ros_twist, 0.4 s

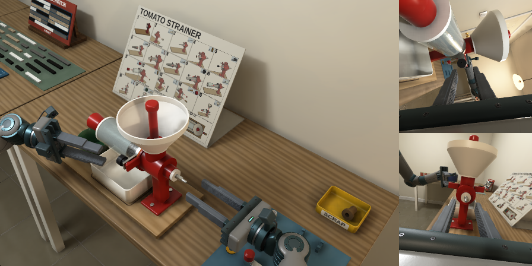R 586 -99 156, 0 100 0, 100 0 0, 46. L 492 159 181, 35 -94 -2, -11 -6 99, 38. Base. Camera 93 -508 888, 58 49 -65, 65 -76 2

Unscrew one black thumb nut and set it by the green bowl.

right_twist: {linear: {x: 0.001, y: -0.001, z: 0.000}, angular: {x: 0.00, y: 0.00, z: 0.00}}
right_gripper: {position: 0.046}
left_twist: {linear: {x: 0.011, y: -0.009, z: -0.006}, angular: {x: -0.04, y: -0.01, z: 0.00}}
left_gripper: {position: 0.038}
cmd_vel: {linear: {x: 0.000, y: 0.000}, angular: {z: 0.000}}
